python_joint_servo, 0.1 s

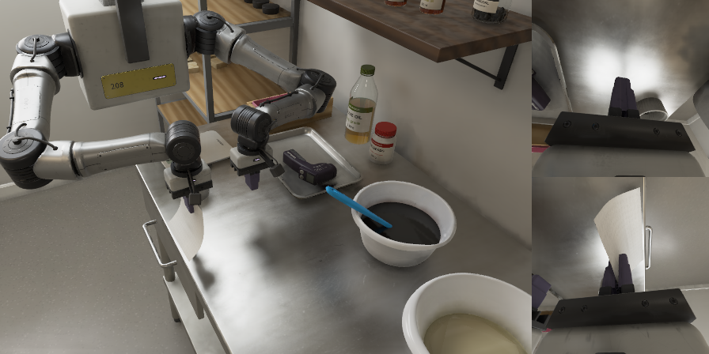R joints 77 17 -81 92 -102 95 -107, 524 -14 102, 0 1 -100, 0 -100 -1, 2. L joints 68 38 -71 108 75 -100 66, 495 157 88, 0 0 -100, 0 -100 0, 0. Torso joints 365. Base. Camera 1327 -242 790, -71 38 -60, 46 89 1
right.servo_j([1.352, 0.305, -1.406, 1.603, -1.773, 1.660, -1.874])
right.gripper.move(0.002)
left.servo_j([1.185, 0.658, -1.242, 1.879, 1.306, -1.737, 1.151])
left.gripper.move(0.000)
torso.move(0.365)
base.move(0.000, 0.000, 0.000)

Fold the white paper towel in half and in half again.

right.servo_j([1.272, 0.380, -1.335, 1.652, -1.762, 1.505, -1.921])
right.gripper.move(0.000)
